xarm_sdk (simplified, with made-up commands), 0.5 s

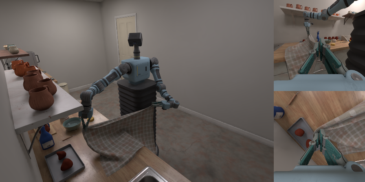R 257 -694 1088, -11 -17 -98, 56 80 -20, 2. L 335 -104 1061, -38 -91 19, -92 39 1, 2. Camera 1102 -954 1678, -70 60 -39, 67 74 -4
right.set_servo_cartesian([257.0, -694.1, 1088.3, -168.3, 0.8, 145.0])
right.set_gripper_position(12)
left.set_servo_cartesian([335.0, -103.9, 1061.1, 1.7, -79.2, 65.4])
left.set_gripper_position(12)

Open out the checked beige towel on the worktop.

right.set_servo_cartesian([257.1, -694.4, 1087.9, -168.2, 0.9, 145.0])
right.set_gripper_position(0)
left.set_servo_cartesian([335.2, -103.3, 1061.5, 1.7, -79.3, 65.4])
left.set_gripper_position(2)
